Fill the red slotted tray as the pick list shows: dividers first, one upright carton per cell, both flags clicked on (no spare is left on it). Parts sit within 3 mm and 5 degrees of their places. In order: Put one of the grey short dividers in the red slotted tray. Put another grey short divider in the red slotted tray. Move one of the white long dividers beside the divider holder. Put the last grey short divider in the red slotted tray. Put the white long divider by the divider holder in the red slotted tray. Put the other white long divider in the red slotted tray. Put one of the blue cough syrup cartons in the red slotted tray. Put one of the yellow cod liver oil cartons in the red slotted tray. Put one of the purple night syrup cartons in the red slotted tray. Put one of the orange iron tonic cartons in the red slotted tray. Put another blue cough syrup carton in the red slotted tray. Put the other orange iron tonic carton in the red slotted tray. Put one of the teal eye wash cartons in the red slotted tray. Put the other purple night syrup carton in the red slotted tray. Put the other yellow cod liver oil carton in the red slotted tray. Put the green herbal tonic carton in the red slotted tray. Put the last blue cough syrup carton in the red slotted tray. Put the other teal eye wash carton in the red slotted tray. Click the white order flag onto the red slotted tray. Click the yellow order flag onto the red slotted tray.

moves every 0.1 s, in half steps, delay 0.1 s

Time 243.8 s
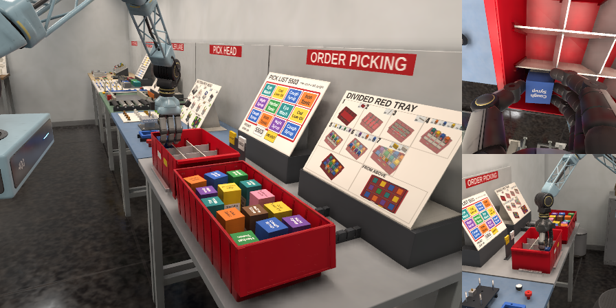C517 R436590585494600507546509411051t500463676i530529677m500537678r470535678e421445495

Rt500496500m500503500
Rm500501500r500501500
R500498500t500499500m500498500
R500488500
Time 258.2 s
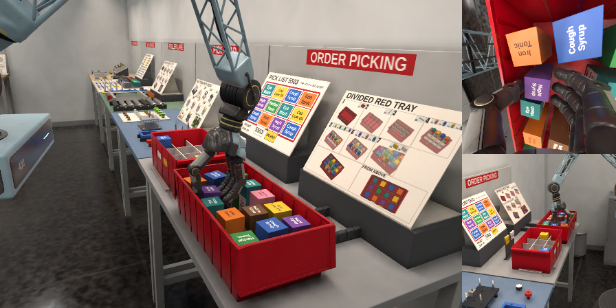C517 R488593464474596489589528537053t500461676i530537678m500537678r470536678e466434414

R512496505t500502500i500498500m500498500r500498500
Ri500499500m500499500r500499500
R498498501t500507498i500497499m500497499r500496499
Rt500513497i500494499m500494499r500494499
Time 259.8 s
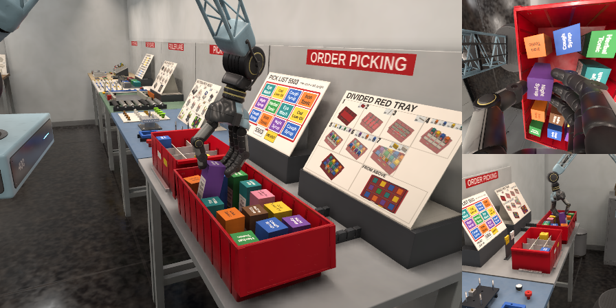C517 R490571464475596489589528537043t500468675i530531677m500534678r470532678e455422409

R498428501t500512497
R500452500i500496499m500490498r500493499
R502478501t500511497
Rr500494499
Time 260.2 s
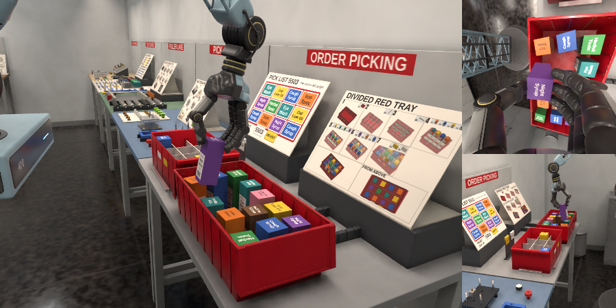C517 R490555464474596489589528537043t500468675i530531678m500534678r470531678e446415407

R500498500m500491498
Rt500510497
Ri500497499
R498490507
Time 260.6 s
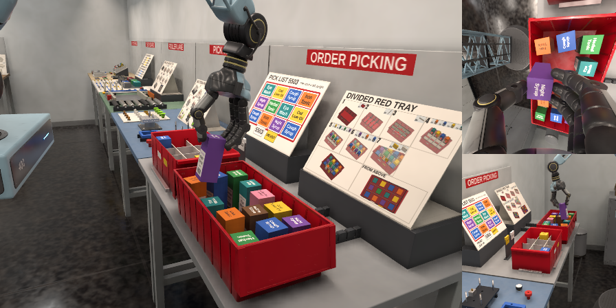C517 R490555464474596489589528537043t500467675i530531678m500534678r470531678e446415407

R495474520
R486466547499498498500
R474474581501498498500i500496499
R467488610501498498500e506508546
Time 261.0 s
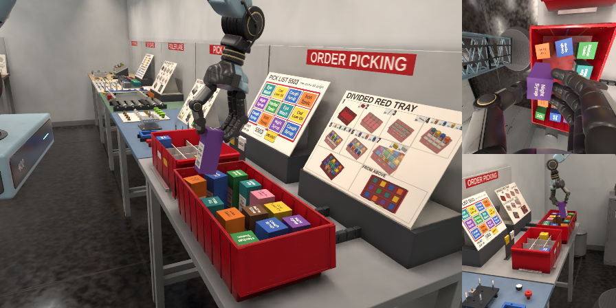C517 R487550473475596489589527538043t500467675i530531677m500534678r470531678e444414411

R466498623501498498500e514516554
R464502623501498498500e516520560
R462500622501500496500e511520565
R460498622501500496500e509520566
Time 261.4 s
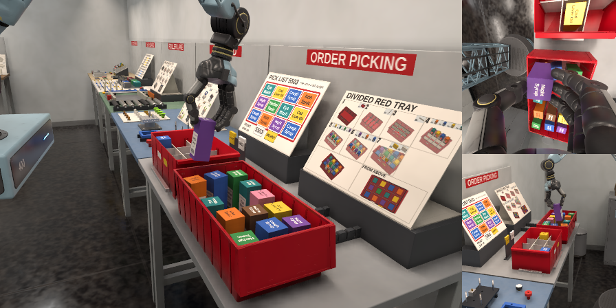C517 R480550498477597489589525538043t500467675i530531677m500534678r470531678e447418424

R463498624503498497500
R464498623503498497500
R464498623503498497500
R462496622503500495500
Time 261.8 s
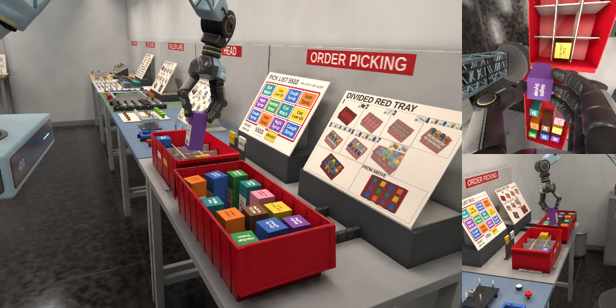C517 R474550520479597489589523539043t500467675i530531677m500534678r470531678e448421434

R462496620503500495500e501532572
R463498619503498497500
R465500619503498497500
R465502619503498497500
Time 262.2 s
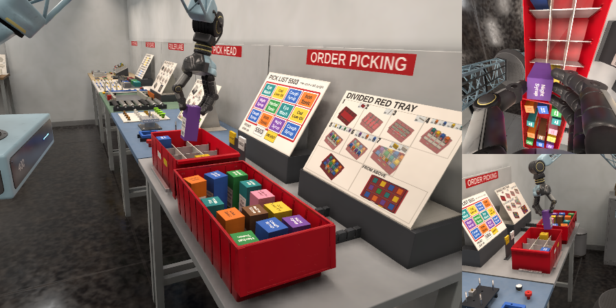C517 R467549544481598490589521541043t500467675i530531677m500534678r470531678e448428450

R463500624503498495500
R463498626
R465498625503500495500e484556587
R466504623503500495500
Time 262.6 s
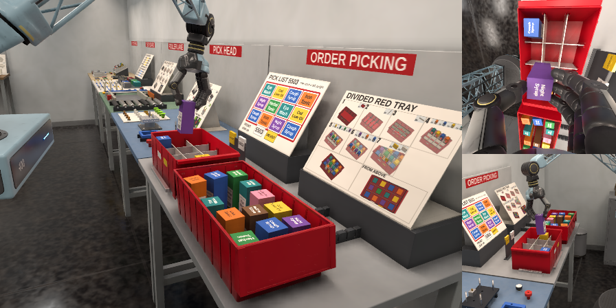C517 R459549572484598491589519541043t500467675i530531677m500534678r470531678e445441473

R466514621503498495500
R469538608
R473568584503498497500
R484590550
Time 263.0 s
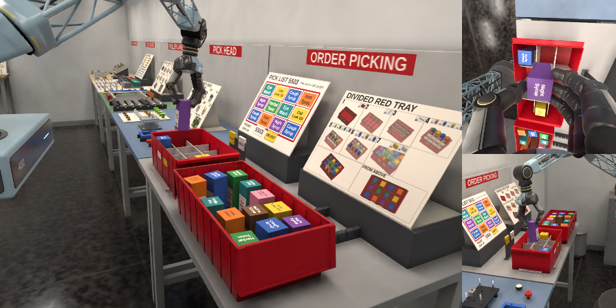C517 R453554592486599491589517542043t500467675i530531677m500534678r470531678e441452487

R493602519503500497500
R499606502e516544514
R501608496
R501594496
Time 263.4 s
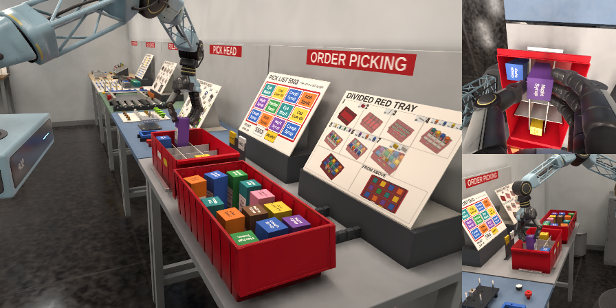C517 R451575597487599492589515543043t500467675i530531677m500534678r470531678e441464495

R499572496
R497542497
R499518496
hold
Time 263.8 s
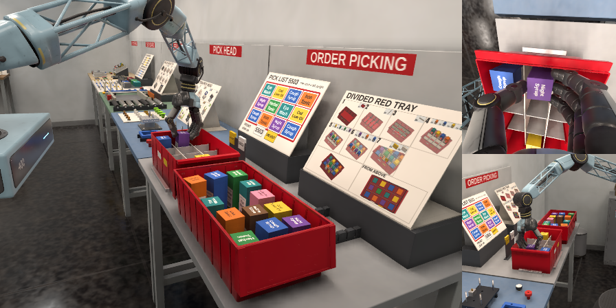C517 R451588596487599492589515543043t500467675i530531677m500534678r470531678e442471498

hold
hold
R499508498502498499500
R499518498
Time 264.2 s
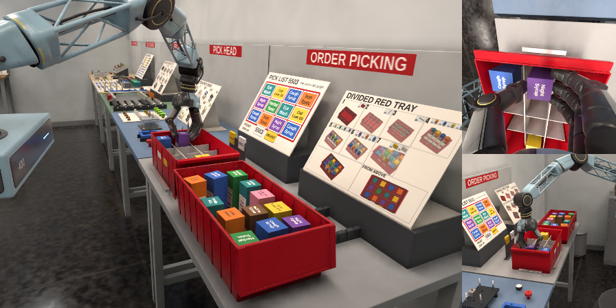C517 R451589596487599493589515543043t500467675i530531677m500534678r470531678e443471497

R499522498
R500516500t500508498i500497499m500493498r500495498
R500508500t500503500i500499500m500498500r500498500
Rt500499500i500501500m500501500r500501500
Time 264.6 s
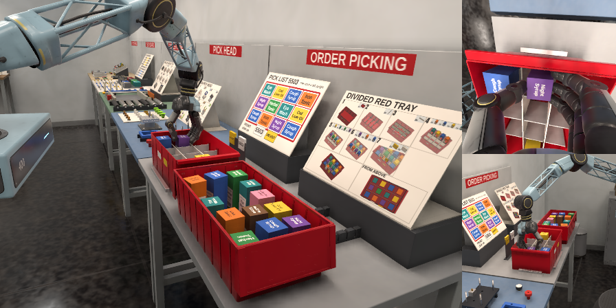C517 R451592596487599493589514544044t500467675i530531677m500534678r470531678e443473498

hold
Rt500499500i500502500m500501500r500501500
Rm500501500r500501500
Rt500498500i500503500m500503500r500503500
Ri500503500r500503500
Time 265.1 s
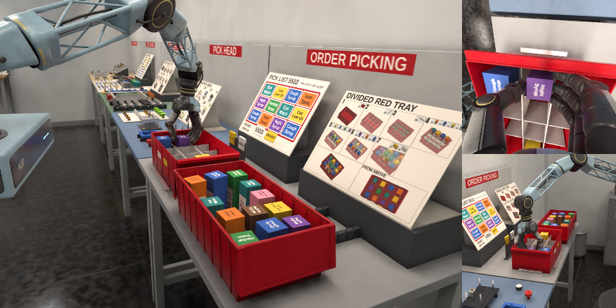C517 R451592596487599493589514544048t500465676i530533678m500536678r470533678e443473498

Rt500498499m500502500
Rt500498499i500501500m500499500
R500498500t500499500
R500490500t500501500
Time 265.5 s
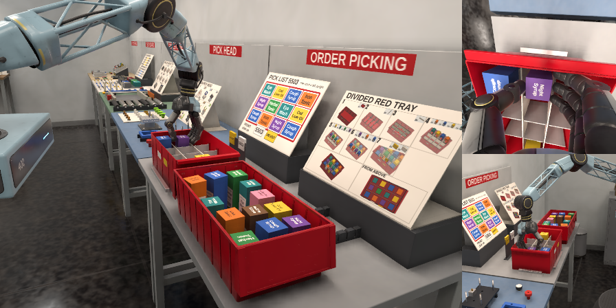C517 R451592596487599493589514544052t500462675i530535677m500537678r470536678e443473498

R499478498t500501500
R499470498
R499466496
R503452489500508500500
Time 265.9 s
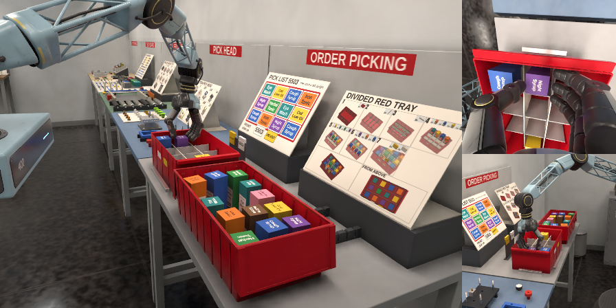C517 R451587596487599493589514544051t500463675i530535677m500536678r470536678e442470497

R507440471499516498500t500498500i500502500m500501500r500502500e503446466
R517448431497526495500e509422442
R526470394497536495500t500497501i500503501
R531488374497540495500m500501500r500501500
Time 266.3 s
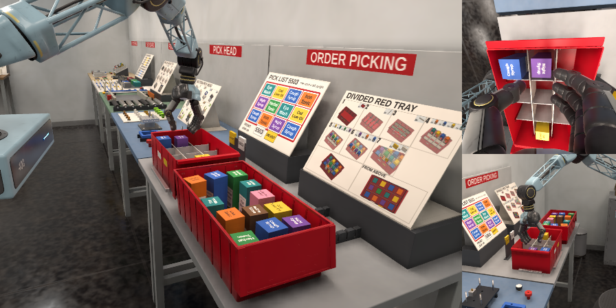C517 R453578584489599494595512528053t500461675i530536678m500537678r470537678e444455487

R530494372497542495500t500498501i500502501m500502500r500501500
R526498373497540495500t500498500i500502500r500502500
R527500375497542495500e495430433
R529500374497542495500m500501500e493436434
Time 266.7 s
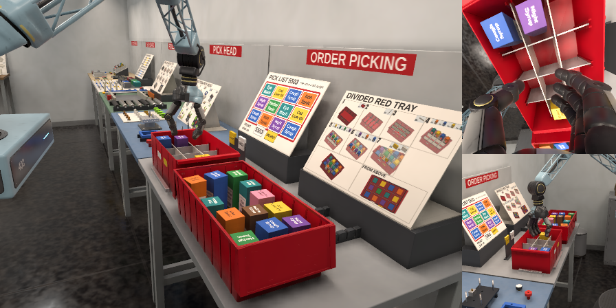C517 R458578562492600496600509503056t500459676i530538678m500539678r470538678e443442475

R529498374497542495500t500499500e487440437
R529498376497540495500e482444441
R528500379497540495500e481450445
R528502379497540495500e482454447
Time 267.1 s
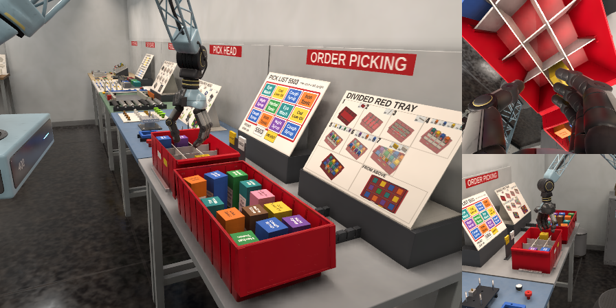C517 R464578537495600496597504474057t500459676i530539678m500539678r470539678e441429462

R526500379498542494500e480456447
R525498377498542494500e478456448
R528500372498540494500e480460449
R528502372498540494500e480466449
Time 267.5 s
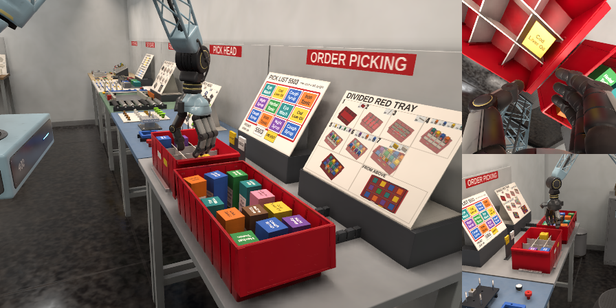C517 R470578512498600497585501447058t500459676i530539678m500539678r470539678e437420451

R527502375498540494500e483468451
R524500382498540494500
R525504390501538496500
R520514418501530496500
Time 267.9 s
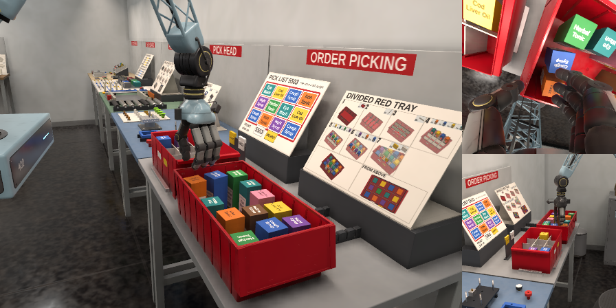C517 R475578488501600498567498426058t500459676i530539678m500539678r470539678e434413441

R513522449499520498500
R505516480
R503508495
hold
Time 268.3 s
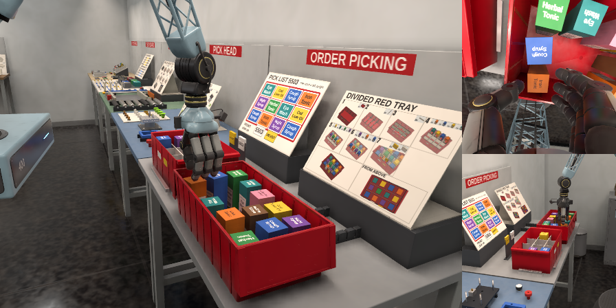C517 R477582478501600498557497418058t500459676i530539678m500539678r470539678e434413438

hold
hold
R501514502t500501500i500499500r500499500
R501526502
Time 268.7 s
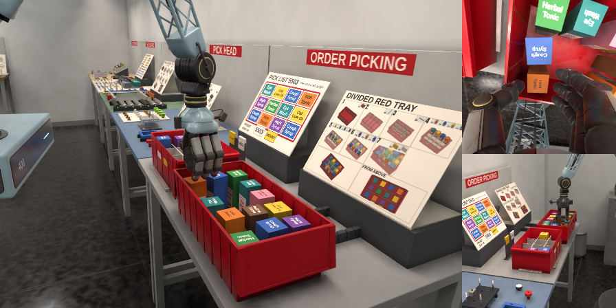C517 R477582478502600498558497418058t500459676i530539678m500539678r470539678e435413439

R501536502
R500532500
R499528498
R500520500t500502500i500498500m500498500r500498500
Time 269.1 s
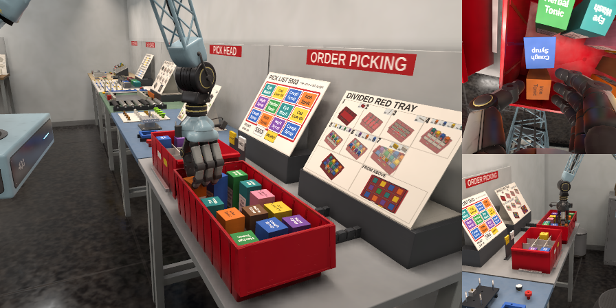C517 R478588479501600498558497418057t500459676i530539678m500539678r470539678e438416442

Rt500501500i500499500m500499500r500499500
R499504502t500507498i500496499m500496499r500496499
Rt500502500i500498500m500498500r500499500
Rt500504500i500495500m500495500r500495500
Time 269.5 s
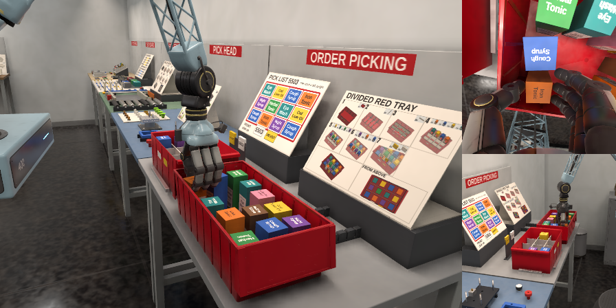C517 R477590479502600498558497418052t500462675i530536678m500537678r470536678e439418444

Rt500504500i500496500m500496500r500496500
Rt500504500i500495500m500495500r500495500
Rt500506498i500498499m500497499r500498499
Rt500515496i500494498m500493498r500493498
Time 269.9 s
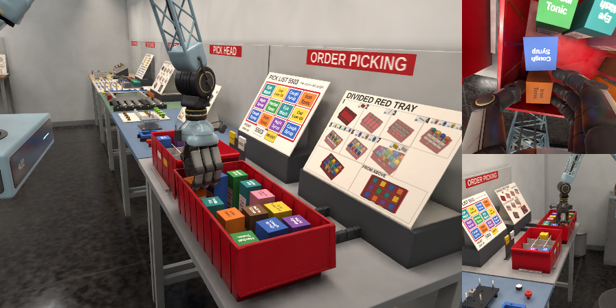C517 R477591479502600498558497418047t500464676i530532678m500534678r470534678e439418444

Rt500523493i500491497m500489497r500489497
R500490500t500520494i500492498m500488497
R500476500t500519494m500485497r500487497
R499454498t500517495i500500501
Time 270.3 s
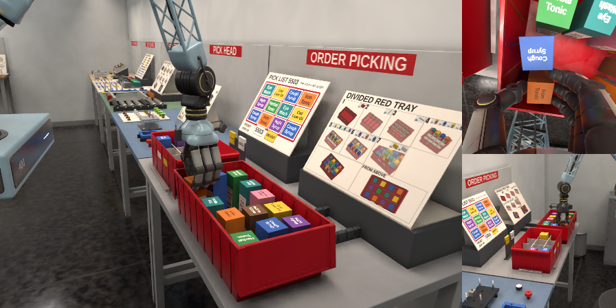C517 R477589479502600498558497418044t500468675i530524675m500535678r470534678e438417443

R499432498t500514496i500499500m500487497r500488498
R499412498t500513497i500500501r500489498e450456451
R498400499t500512497m500488498r500490498e442452447
R498398501t500511497i500501500m500489498r500491498e439454450
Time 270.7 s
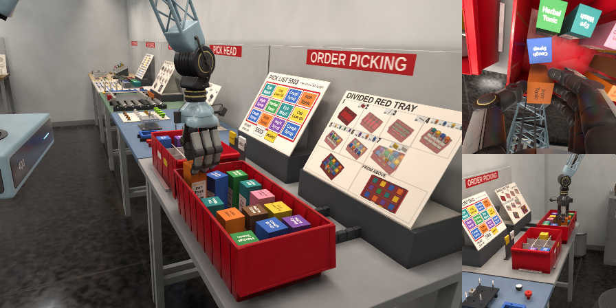C517 R477575479502600498558497418044t500467675i530524676m500535678r470534678e431411437

R499400502t500510497i500502500m500490498
R501416502t500509498r500492498
R501438502m500491498
R500464500t500509498
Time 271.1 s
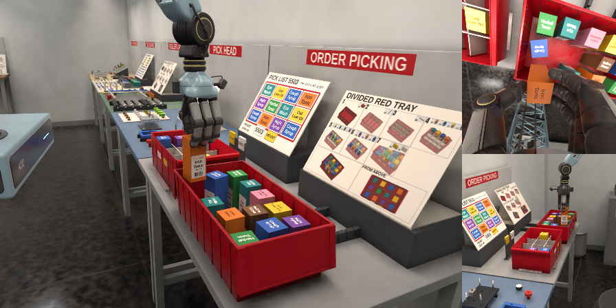C517 R477556479502600498558497418045t500467675i530526676m500535678r470534678e417402427

hold
R502496499
hold
hold
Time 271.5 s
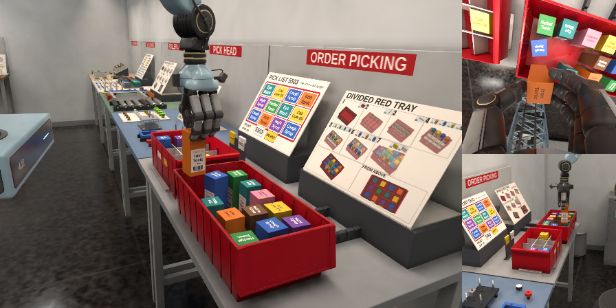C517 R477554479502600498558497418045t500467675i530526676m500535678r470534678e416401427

R499488502500482500500
R500480508498462501500
R503474520498442501500
R506478531499434502500
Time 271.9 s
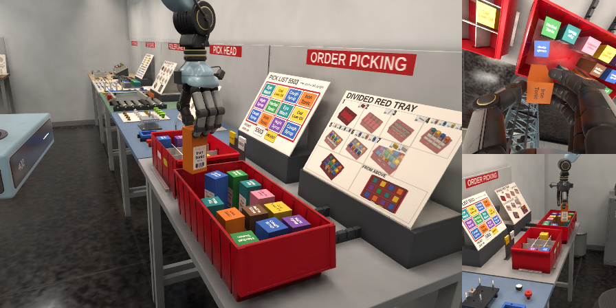C517 R477551481502600497575497433045t500467675i530526676m500535678r470534678e416401426

R508484537497430503500
R508490537497430503500
R506494540497428503500
R509496541499428502500e531514500
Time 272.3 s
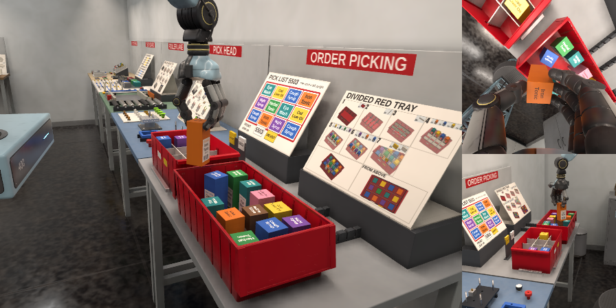C517 R479548488502600496597497477045t500467675i530526676m500535678r470534678e420402426

R511498541499430502500e535516499
R511498541499430502500e536518503
R509498543499430502500e535518505
R507500544499430502500e537520507
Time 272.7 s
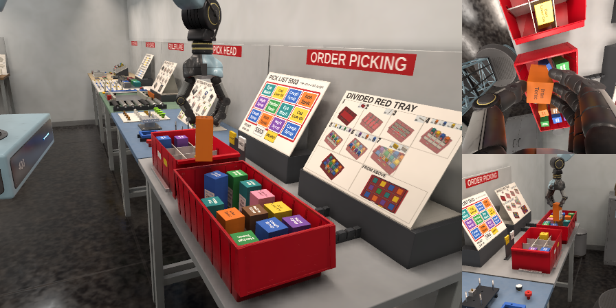C517 R481548496502600496598499521045t500467675i530526676m500535678r470534678e425405427

R509500541497430503500e537520507
R508500539497430503500e537522507
R509500541497430503500e537524507
R509500543499430502500e539526506
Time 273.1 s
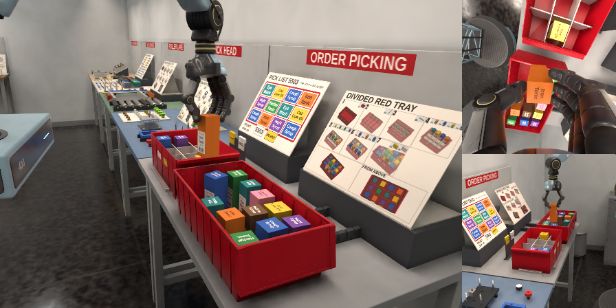C517 R482548504502600495576502565045t500467675i530526676m500535678r470534678e433409428

R509500543499430502500
R509498543497430503500
R509498541497428505500
R509500541497428505500
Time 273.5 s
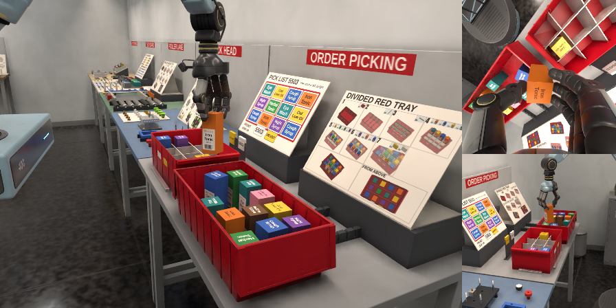C517 R484548513503600494536505593045t500467675i530526676m500535678r470534678e440414429

R511500541497430505500
R509500541497430503500
R507500544497430503500e542536510
R510502545497432503500
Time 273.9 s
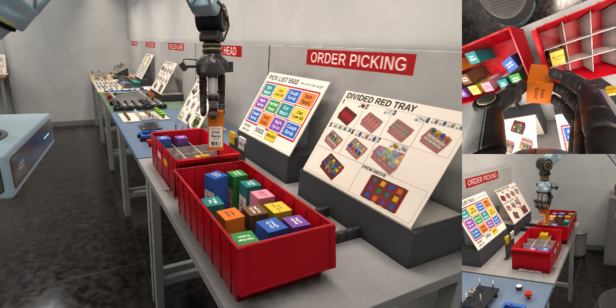C517 R486548521503600493487507599045t500467675i530526676m500535678r470533678e449421432

R515506562499448502500
R518516582499468502500
R516540591500486500500
R514568583500494500500
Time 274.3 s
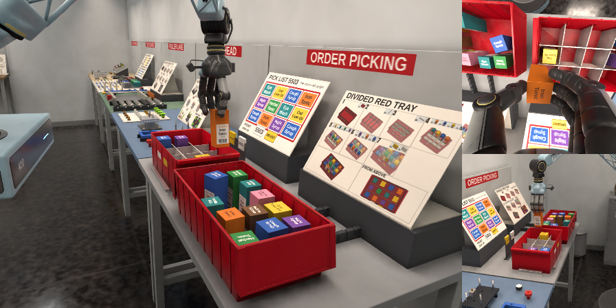C517 R489551535503600492456508589045t500467675i530526676m500535678r470533678e457430438

R509594549
R505608517e530558535
R501614498e529552523
R499608496e527550522
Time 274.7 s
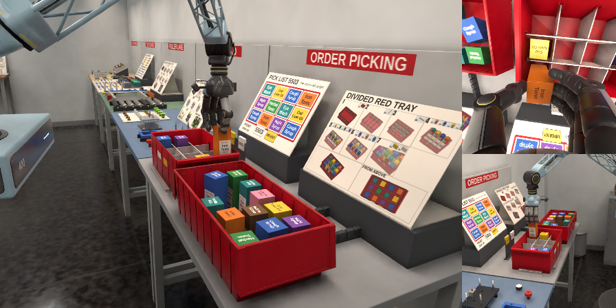C517 R491573543502600492454509589045t500467675i530526676m500535678r470533678e465447451

R498590499
R498564499
R501530496
R501508498
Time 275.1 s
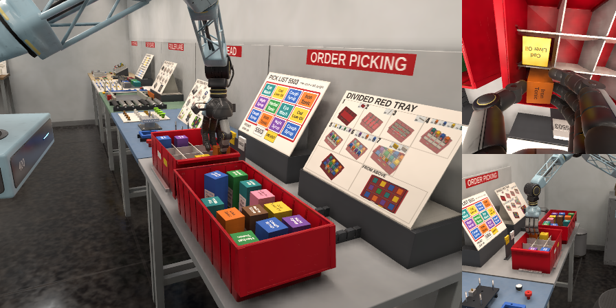C517 R491587543503600492455508589045t500467675i530526676m500535678r470533678e468453455

hold
hold
R502506499
R502514499
R502520499
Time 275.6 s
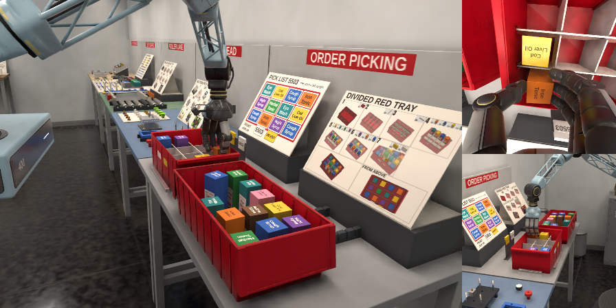C517 R491587543503600492455508589045t500467675i530526676m500535678r470533678e468454455

R500516500t500507498m500493498r500495499
R500508500t500502500m500498500r500498500
R500504500500498500500t500499500m500501500r500501500
Ri500501500
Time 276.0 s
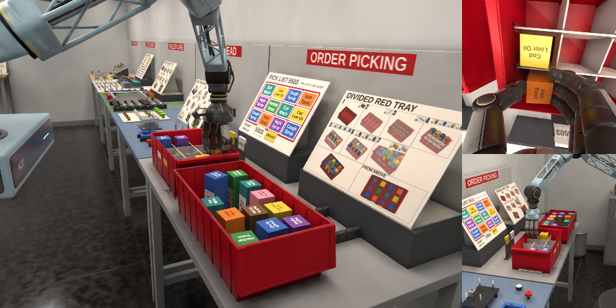C517 R491590543503600492455508589046t500466675i530526676m500535678r470533678e468455456

Ri500502500m500501500r500501500
Rt500499500m500501500r500502500
Rt500497500i500504500m500503500r500503500
Rt500496500i500504500m500505500r500504500
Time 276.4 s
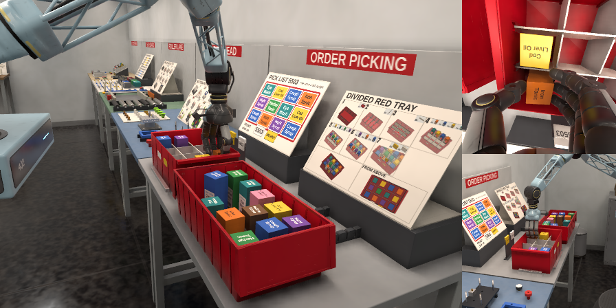C517 R491591544503600492454508588050t500464676i530528676m500537678r470536678e469456456

Rt500496500m500503500r500502500
Rt500498500m500501500
R500496500m500499500
R500486500
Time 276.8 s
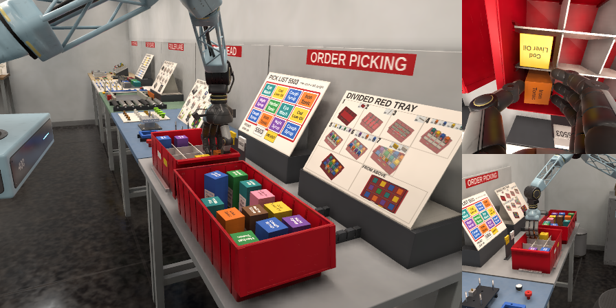C517 R491591544503600492454508588056t500461676i530531676m500539678r470538678e469456456

R502476499
R501470498m500499500
R501468496
R503454487
